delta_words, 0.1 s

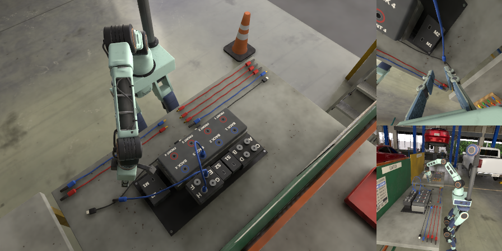R -249 927 298, -26 97 -1, 4 0 -100, 32. Base. Camera 1161, -1 87 50, 100 1 0

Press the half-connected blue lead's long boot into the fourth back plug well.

R left 19 down 36 near 14 cw 1 tipleft 7 B500500500
